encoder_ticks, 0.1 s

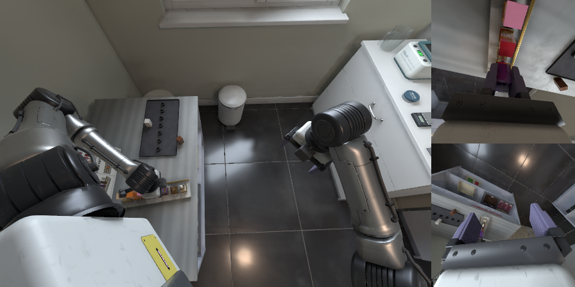R joints 62 8 -60 95 62 -115 73, 493 18 381, 0 0 -100, 0 -100 0, 94. L joints -13 69 -62 140 14 -71 44, 99 287 122, 0 0 -100, 52 85 0, 24. Torso joints 521. Base. Camera 198 45 856, 26 30 -92, 76 -65 0
2758,2142,1365,3131,2756,738,2881,94,1900,2832,1340,3636,2205,1236,2549,24,521,0,0,2048

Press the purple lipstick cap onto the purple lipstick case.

2758,2142,1365,3131,2756,738,2881,94,1900,2826,1339,3628,2202,1240,2547,16,521,0,0,2048
